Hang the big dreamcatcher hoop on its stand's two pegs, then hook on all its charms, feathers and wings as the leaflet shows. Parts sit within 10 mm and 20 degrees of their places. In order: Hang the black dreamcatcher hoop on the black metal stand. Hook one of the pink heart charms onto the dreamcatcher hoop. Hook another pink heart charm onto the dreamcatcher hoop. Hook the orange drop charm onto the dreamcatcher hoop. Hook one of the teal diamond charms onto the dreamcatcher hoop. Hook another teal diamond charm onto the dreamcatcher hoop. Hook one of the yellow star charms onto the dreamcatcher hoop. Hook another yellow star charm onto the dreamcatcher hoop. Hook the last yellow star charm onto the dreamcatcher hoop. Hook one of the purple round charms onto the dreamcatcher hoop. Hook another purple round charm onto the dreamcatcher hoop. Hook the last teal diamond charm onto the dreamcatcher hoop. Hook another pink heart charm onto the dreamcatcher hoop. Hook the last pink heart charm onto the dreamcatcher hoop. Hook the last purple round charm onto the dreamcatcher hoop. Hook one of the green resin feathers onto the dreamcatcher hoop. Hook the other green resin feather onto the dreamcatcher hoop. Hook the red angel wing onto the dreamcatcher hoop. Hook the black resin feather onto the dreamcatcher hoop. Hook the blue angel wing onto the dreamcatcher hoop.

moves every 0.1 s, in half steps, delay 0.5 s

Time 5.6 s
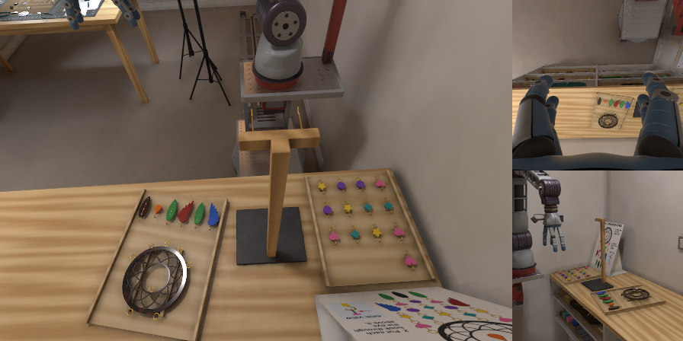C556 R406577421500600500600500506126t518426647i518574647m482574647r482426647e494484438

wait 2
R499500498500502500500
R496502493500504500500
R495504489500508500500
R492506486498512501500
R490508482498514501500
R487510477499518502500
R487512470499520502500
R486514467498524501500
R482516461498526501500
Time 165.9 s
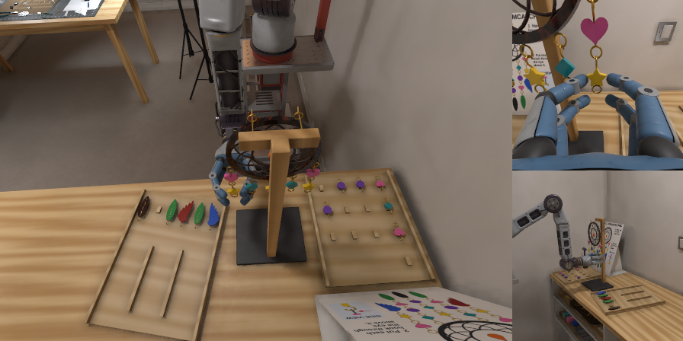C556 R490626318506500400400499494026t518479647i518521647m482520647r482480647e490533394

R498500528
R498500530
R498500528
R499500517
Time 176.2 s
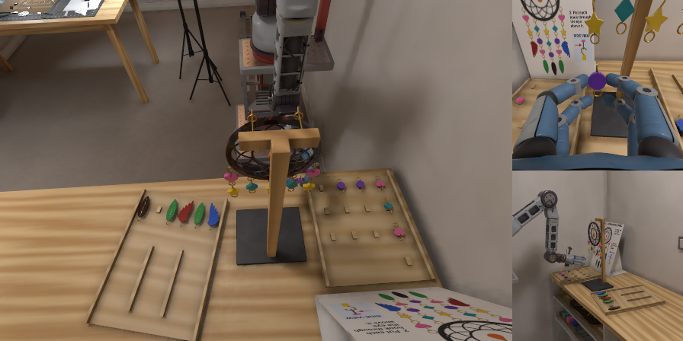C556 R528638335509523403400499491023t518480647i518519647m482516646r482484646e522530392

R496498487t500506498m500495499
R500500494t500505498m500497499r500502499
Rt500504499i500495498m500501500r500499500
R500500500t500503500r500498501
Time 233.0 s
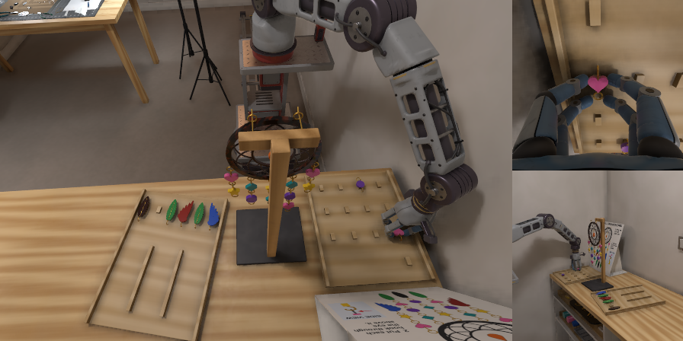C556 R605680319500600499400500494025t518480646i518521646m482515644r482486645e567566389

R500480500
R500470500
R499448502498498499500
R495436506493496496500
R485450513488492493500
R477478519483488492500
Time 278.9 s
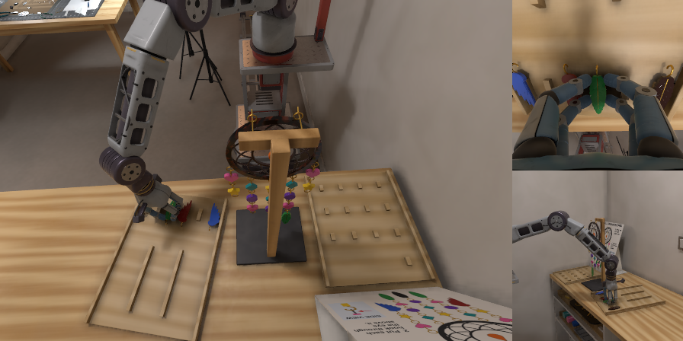C556 R434678333514599498402514514016t518484646i518516646m482518646r482483646e464555395

R534502511484518517500
R534506511482516518500
R533506513480514516500
R535506513479514515500
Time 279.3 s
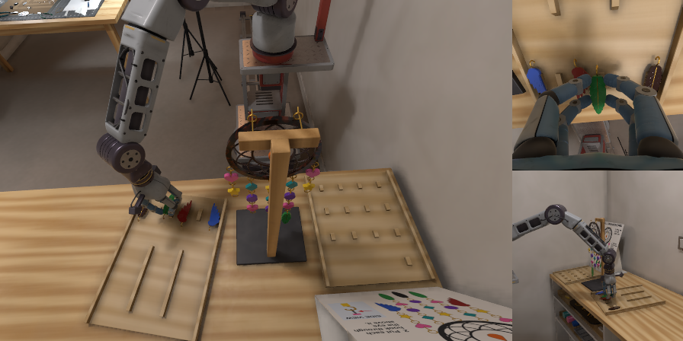C556 R435668334508599493402509518016t518484646i518516646m482518646r482483646e467543399

R535504513479512513500
R533502513477510513500
R533496513474508512500
R534492511474508510500
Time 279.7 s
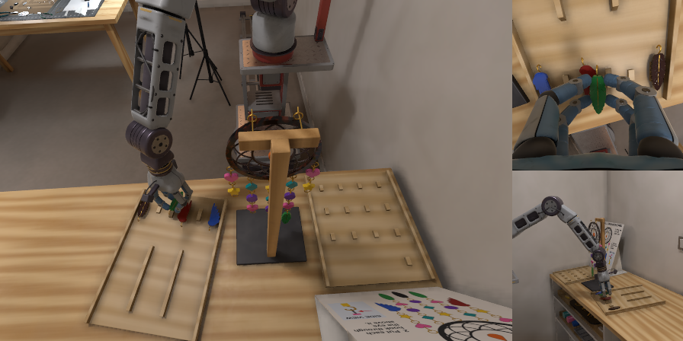C556 R442669336494598480404500529016t518484646i518516646m482518646r482483646e474534400

R536488508473504508500
R537484506471502509500
R536478502470500511500
R532474497469498509500
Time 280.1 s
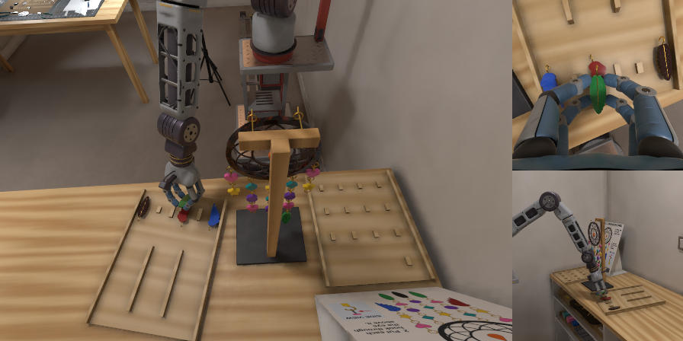C556 R449669338483592465407497537016t518484646i518516646m482518646r482483646e479528401

R528470490469496509500
R527472486468492512500
R531480486470488511500
R536490489469486509500
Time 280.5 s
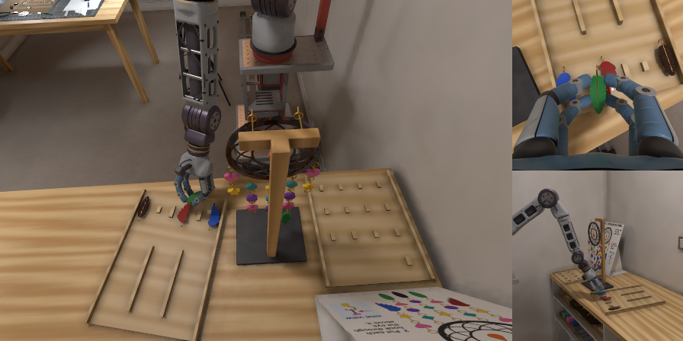C556 R456665339477582448408499539016t518484646i518516646m482518646r482483646e484525402

R543498496471486507500i500496498m500493497r500506498
R548508500472484504500t500503499i500495498m500492497r500507498
R551508504471482502500i500494498
R555508502471482502500
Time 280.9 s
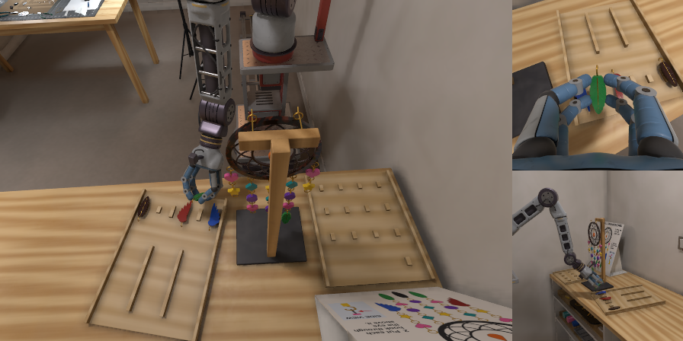C556 R462659336474567430406500534016t518484646i518516646m482518646r482483646e486525401

R553500497471482502500
R550498491469484501500i500495499
R543494489468484503500
R543496489468484505500
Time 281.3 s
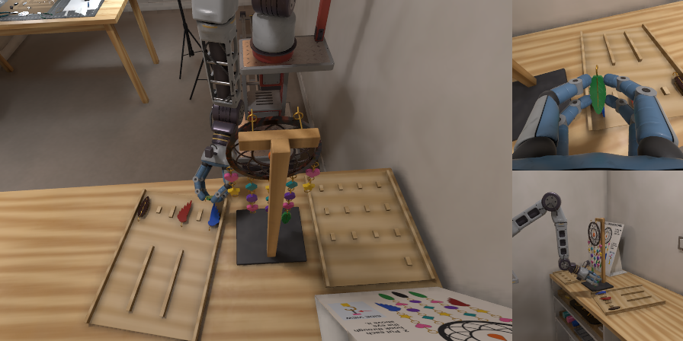C556 R472659335481551416403502524015t518484646i518516645m482518646r482483646e486533395

R543496489468482505500
R547500488468484505500
R548504479470486505500
R552508470474486504500
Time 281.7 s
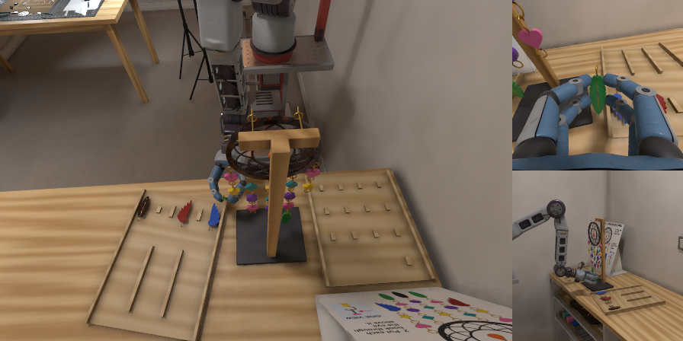C556 R483658333491531405401504511015t518484646i518516646m482518646r482483646e487544389

R542506467480490502500t500502499i500496498m500493498r500506498
R529500472488494502500i500497499m500494499r500505499
R515496481494496502500i500498499m500495499
R503498491
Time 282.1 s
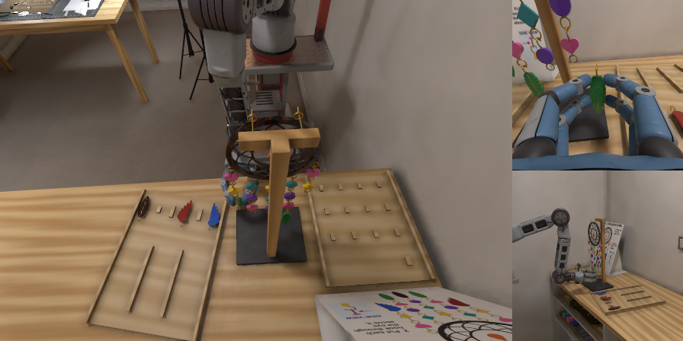C556 R492657330500510401400502500015t518484646i518516646m482518646r482483646e489556383

R501500496
hold
hold
hold
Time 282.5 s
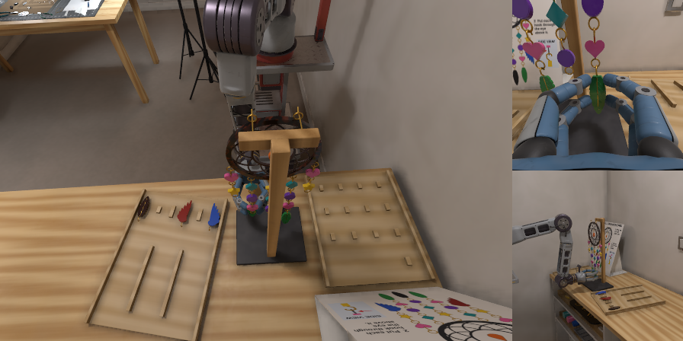C556 R499657324506500400400500494015t519484646i518516646m482518646r482482647e494562380

R499500498
R501500496
R502500491
R502500487
R500500487
R501500489
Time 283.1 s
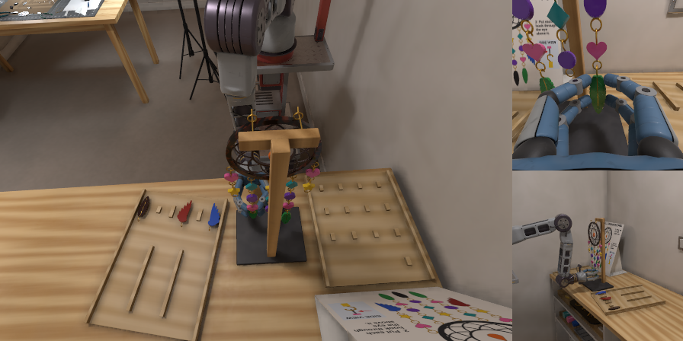C556 R499657324506500400400500494016t519484646i518516646m482518646r482483647e494562380

R500500492
R502500491
R499500490
R500502492
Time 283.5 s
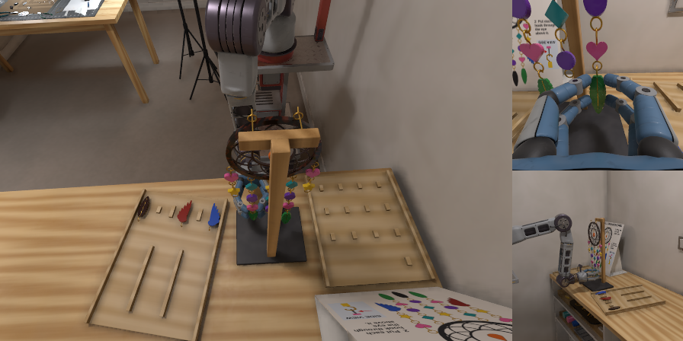C556 R499657322506500400400500494016t519484646i518516646m482518646r482483647e494562380

R500502494
R501504498
R500504500t500501500i500497499m500494498
R499506502
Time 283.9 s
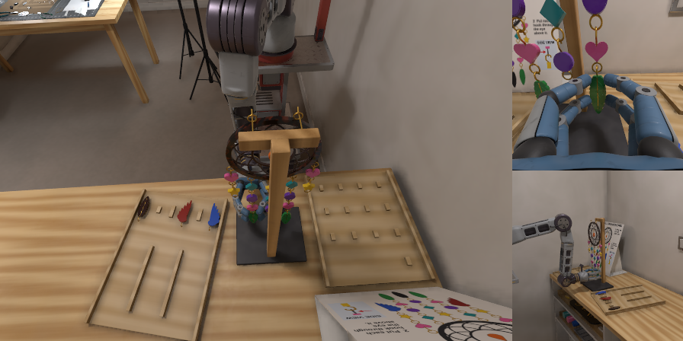C556 R500657320506500400400500494016t519484646i518516646m482518646r482483647e495562380

R499506502
R501506502
hold
R500502500
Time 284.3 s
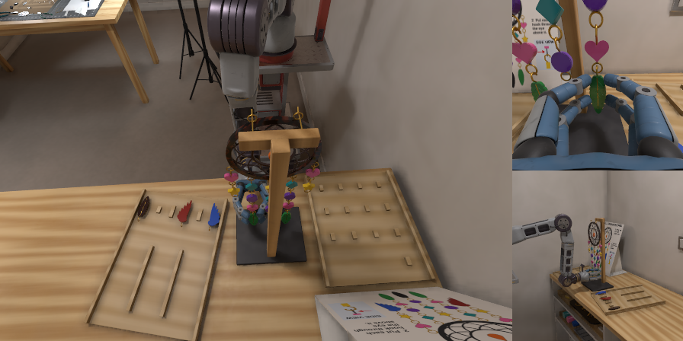C556 R500657319506500400400500494016t519484646i518516646m482518646r482483647e495563380

hold
hold
Ri500498500m500496499r500504499
Rt500501500i500499500m500499500r500501500
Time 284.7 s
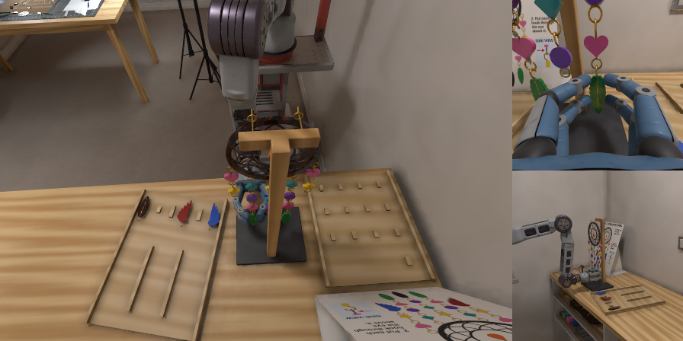C556 R500659319506500400400500494016t519484646i518516646m482518646r482482647e495564380

Rt500499500i500501500m500501500r500499500
hold
Rt500499500i500501500m500501500r500499500
Rt500498500i500502500m500501500r500499500
Rt500497500i500503500m500503500r500497500
Rt500496500i500504500m500504500r500496500
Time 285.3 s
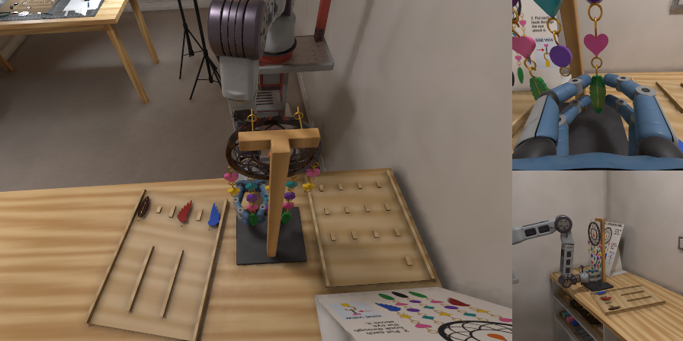C556 R499659319506500400400500494017t519483646i518516646m482519647r482482647e495564380

Rt500496500i500504500m500503500
hold
Ri500502500
R499500502t500499500
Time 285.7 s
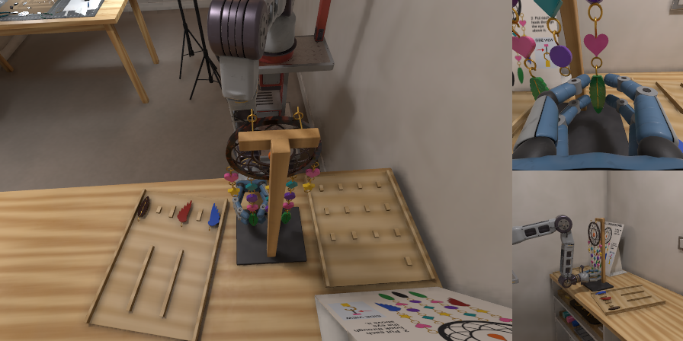C556 R499659319506500400400500494021t519481646i518518646m482520647r482480647e495564380

R500500506i500501500
R500500513
R499500519
R499498523
R500498527
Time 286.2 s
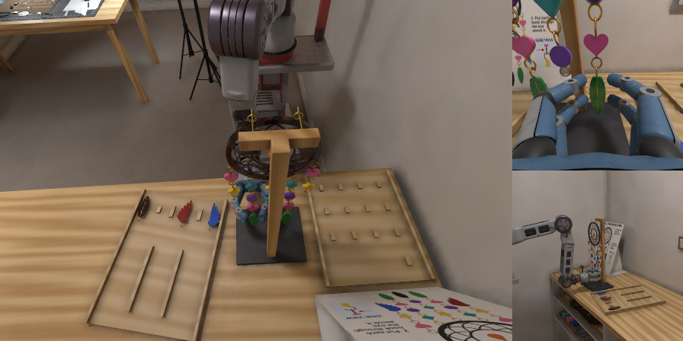C556 R499659319506500400400500494029t519477646i518522646m482523647r482477647e495564380

R498500530
R498500528
R499500517
R500500506
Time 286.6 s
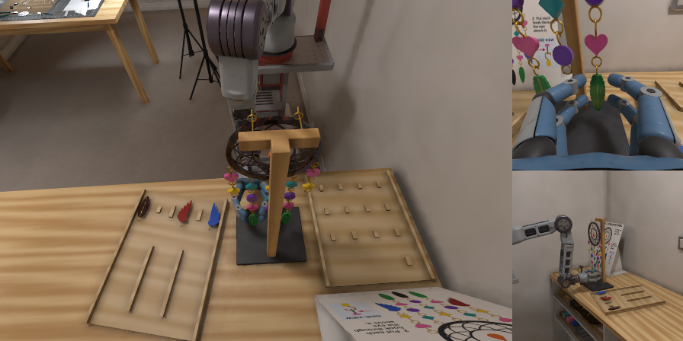C556 R499659322506500400400500494030t519477646i518523646m482523647r482477647e494564380

hold
hold
R494500502504502499500t500499500i500501500m500501500r500499499
R487500506510506499500t500498500i500502500m500502500r500498499
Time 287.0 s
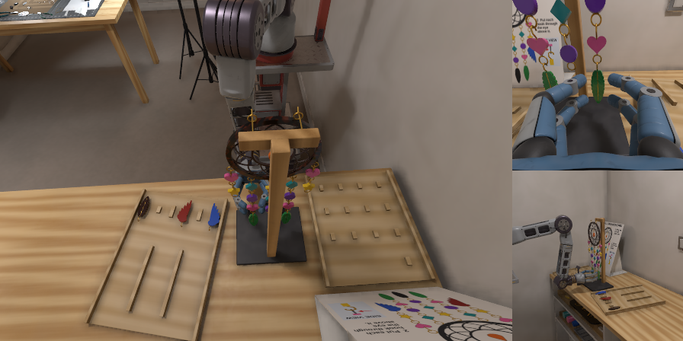C556 R499658328506500400400500494030t519477646i518523646m482523647r482477647e492564380

R480500510520508496500i500502501r500498500
R472502512525510494500t500498500i500502500m500502500r500498500
R464500511530514495500
R456500505531516499500i500501500r500499500
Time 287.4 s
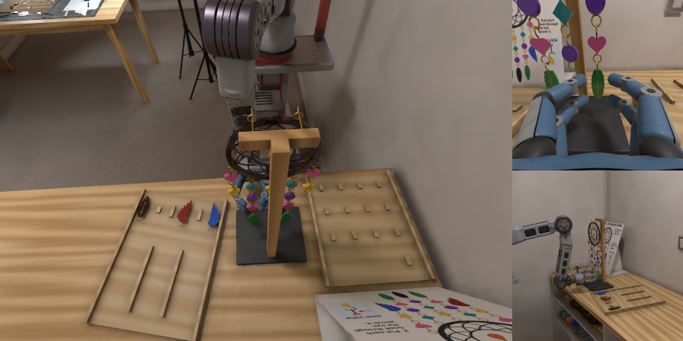C556 R499659328506501400400500494030t519477646i518523646m482523647r482477647e492564380

R449494496532516501500
R442488488532518501500
R442482486530520502500
R442480488529520500500
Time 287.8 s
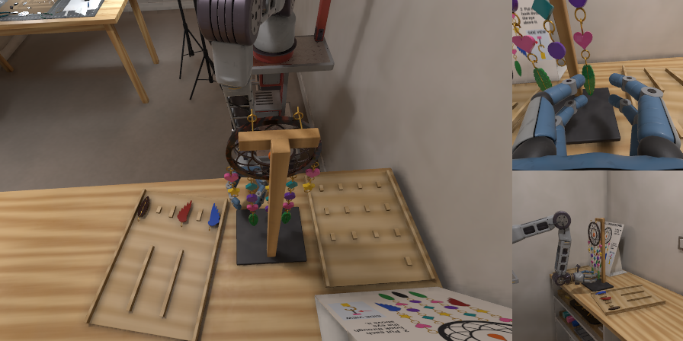C556 R493659331499517401400503502035t519474646i518525646m482525647r482475646e491555383

R449486496530518497500
R455490503532518495500
R465500510531516493500
R474510516531512491500
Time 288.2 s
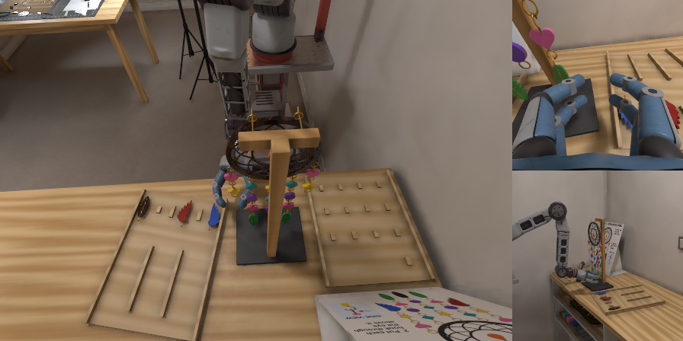C556 R481658329487537408401501515036t519474646i518526646m482526647r482474646e490540390

R483524526533510490500
R486530531535508490500
R491536532535504490500
R490538530535502490500
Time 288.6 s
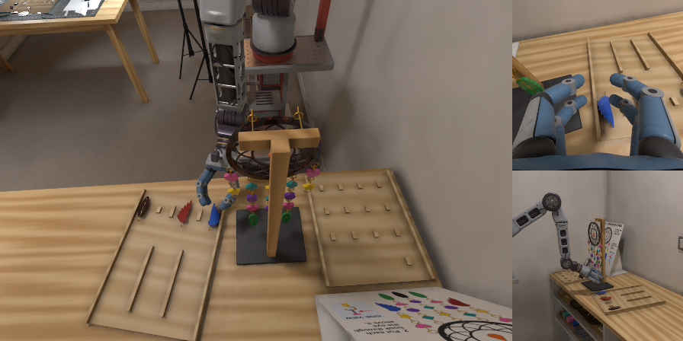C556 R471656330478556420404500527036t519474646i518526646m482526647r482474646e491528397

R488534524535500492500
R482528518535498492500
R478522511533496492500
R475516505533496492500
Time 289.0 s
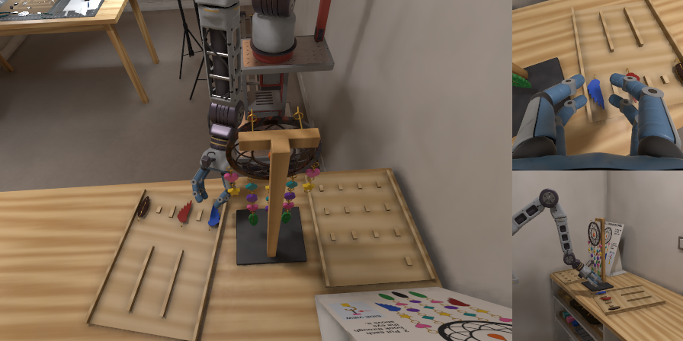C556 R468663336479575437405500532036t519474646i518526646m482526647r482474646e490525400

R471508502532494495500
R468502499531492493500
R468498497529492491500
R467492493527492492500
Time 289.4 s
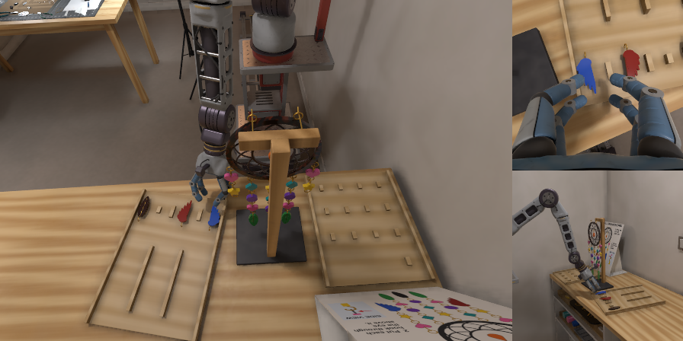C556 R465670341484589457405498530036t519474646i518526646m482526647r482474646e487526400

R464486490527492492500
R461482487525492493500
R456478480522490491500
R453480474521490492500
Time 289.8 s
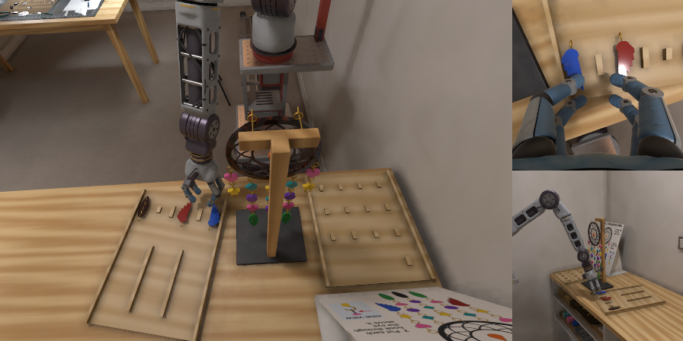C556 R459671341491597476403497525036t519474646i518526646m482526647r482474646e483528400

R456500463513492494500
R466520456506494498500
R483532465
R497534482
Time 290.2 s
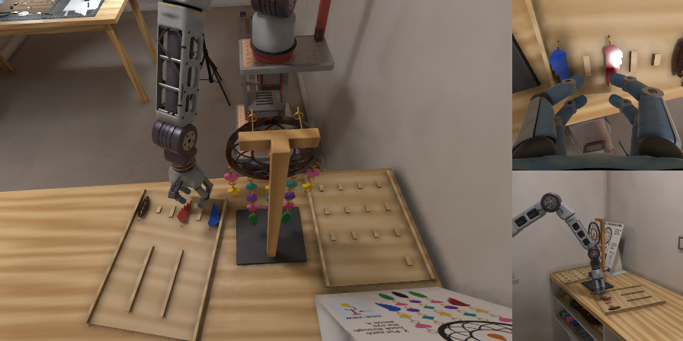C556 R451667339497600493402498518036t519474646i518526646m482526647r482474646e479533399

R502522493
hold
hold
hold
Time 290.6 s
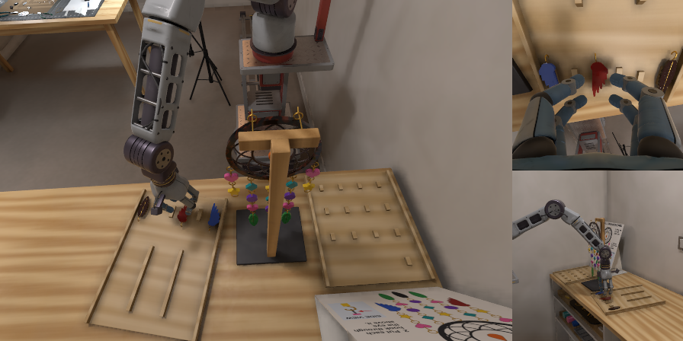C556 R444670332500600500401500514036t519474646i518526646m482526647r482474646e475543394

R500504500
R500510500
R498516501
R498520501
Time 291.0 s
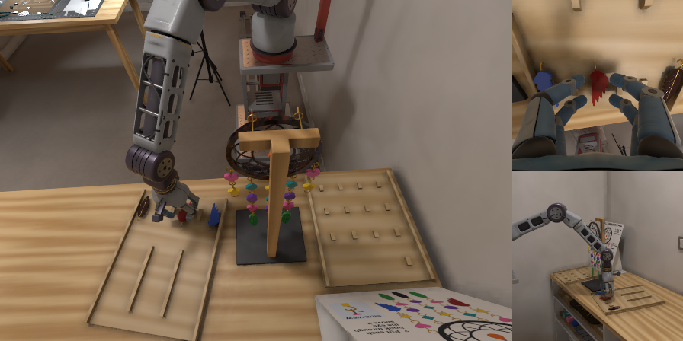C556 R445673331500600500401500514036t519474646i518526646m482526647r482474646e475545393

R498522501
R498522501
R498516501
R500510500
R500506500
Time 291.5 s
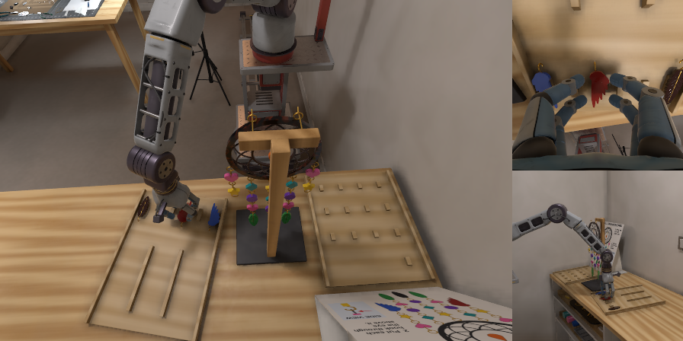C556 R444675331500600500401500514036t519474646i518526646m482526647r482474646e474547393

R500504500
hold
hold
Rt500501500i500499500m500498500r500501500
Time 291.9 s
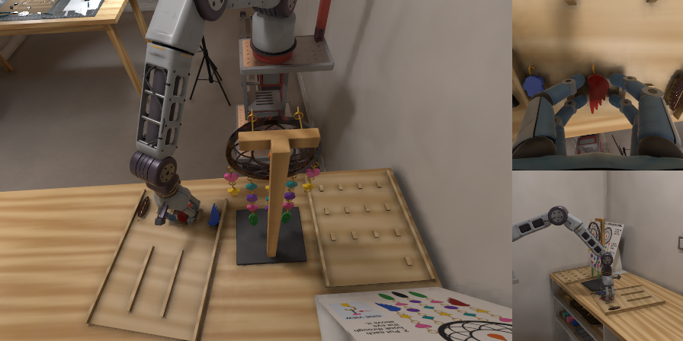C556 R444679331500600500401500514036t519474646i518526646m482526647r482474646e474550392

Rt500504500i500495500m500495500r500505500
hold
Rt500504500i500495500m500495500r500505500
Rt500504500i500496500r500504500
Ri500496499m500495499r500504499
Rt500504498i500492497m500491497r500508497
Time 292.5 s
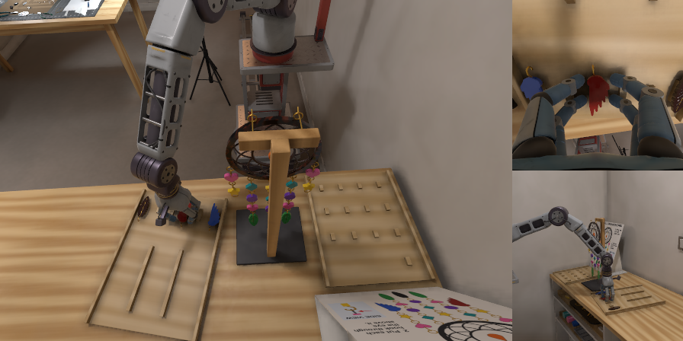C556 R444679331500600500401500514035t519474646i518525646m482525647r482475646e474550392

hold
Ri500494498
hold
Rm500493498
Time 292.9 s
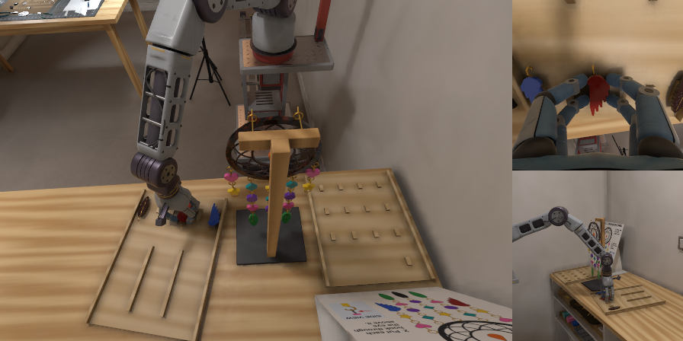C556 R444679331500600500401500514025t519479647i518521647m482521647r482479647e474550392

hold
hold
R499496498
R499490498
R500482500
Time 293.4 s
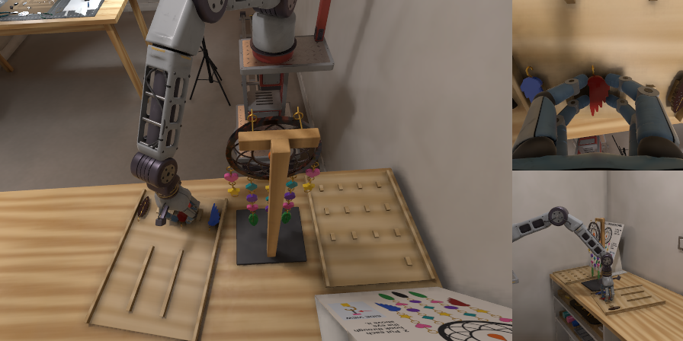C556 R444679331500600500401500514024t519479646i518519646m482520646r482480646e474550392

R502472501
R504452499496500501500
R508434500491502505500
R520442503483504507500
R530462504476506509500
R537480504474506510500
